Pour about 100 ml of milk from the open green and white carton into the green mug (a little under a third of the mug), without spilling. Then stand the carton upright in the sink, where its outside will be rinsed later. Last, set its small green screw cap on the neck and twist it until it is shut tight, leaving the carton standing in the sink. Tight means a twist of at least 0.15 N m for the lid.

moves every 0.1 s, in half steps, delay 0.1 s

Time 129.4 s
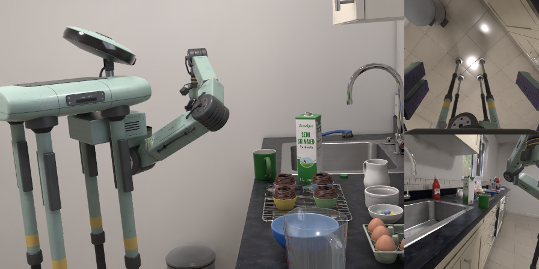C511 R494576724500600500558500419120e503557644

hold
R506498497501500499500
R515496492503502494500
R528494485508506488500e483502471
R537492480511508485496e467494453
R548490474513510480500e462500447
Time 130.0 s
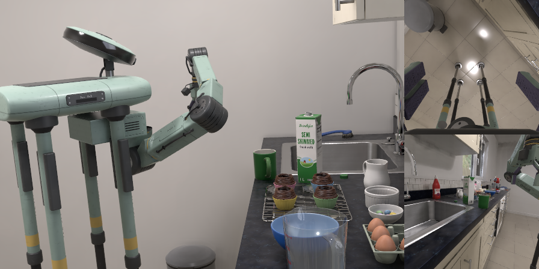C511 R498575722506600504556500417119e501557641

R558488469514512475497e469514450
R563488463514512475500e465516446
R566486460514514475500e455510443
R566486457513516474500e454508447
R567484456513518474496e463516455
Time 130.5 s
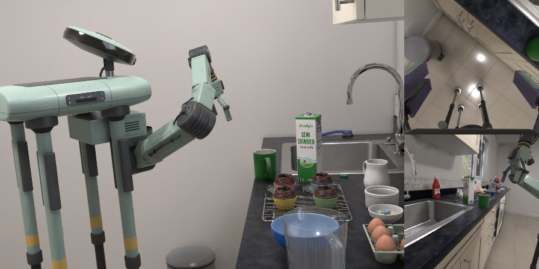C511 R514572712527595514546500411114e491559628

R570484450510522477500
R570486444508524480496
R567486442505526483500
R569488439505528486497
R565488440504530487500
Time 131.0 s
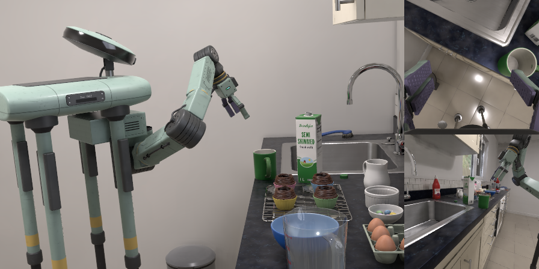C511 R532568698547587513527500404107e483564618

R564488442502532486500
R560488446499532486500
R558490448501532487496
R553492451499532489500
R550492454498532490500
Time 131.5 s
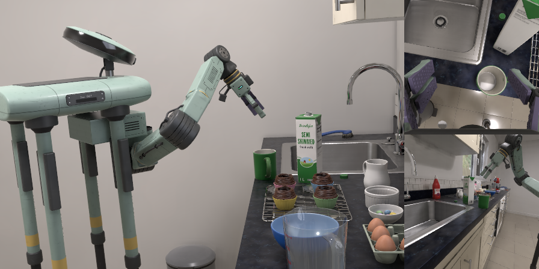C511 R548565683558582500499500400101e479563615

R546492455498532490500
R545494454498532490497e505494507
R540494453498532490500e515504508
R540494456497532492500e517502511
R535496462497530492500e519502512
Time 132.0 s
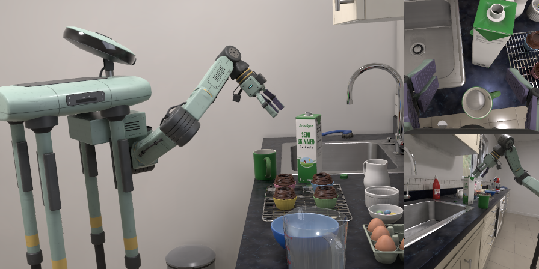C511 R559563672561577483473500404098e479561616

R527496468497526494500e516500512
R520500475498520496500e510498509
R515500481498514496500e503494506
R508500488498510496500e502496504
R504500496499504499500
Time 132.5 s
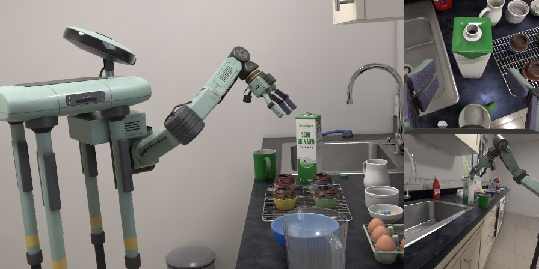C511 R566563663560574468452500412098e483561619

hold
hold
R500500500500500500497
R504506498
R510512495500500500496
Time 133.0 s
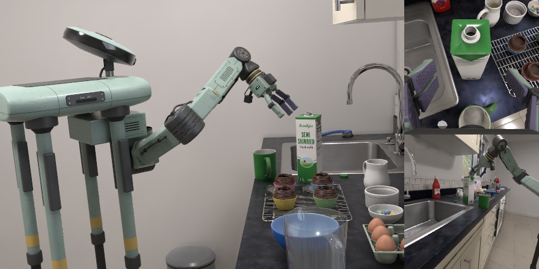C511 R567563663559573467451500413095e483561619

R515518492
R518522489500500500497
R523528486
R529532483500498500497
R532536483
